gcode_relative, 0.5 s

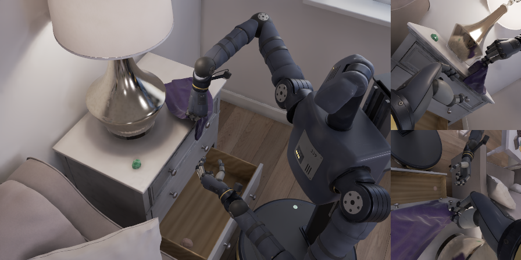R 385 -381 860, 29 -40 -87, 5 91 -41, 0, tips 17 41 124, 26 51 126, 6 47 124, -10 43 56, -22 42 51. L 353 -229 745, -34 -94 -3, -94 34 -7, 44, tips 15 -17 124, 24 -77 125, 6 -76 125, -10 -41 66, -22 -39 60. Camera 692 661 2007, -19 -63 -75, -96 28 1

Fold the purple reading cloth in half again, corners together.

T1 G91 G1 X-15.2 Y-3.9 Z41.1 A12.7 B2.3 C-11.5 S0.0
T2 G91 G1 X-10.9 Y-25.2 Z18.2 A0.1 B0.0 C1.8 S44.6
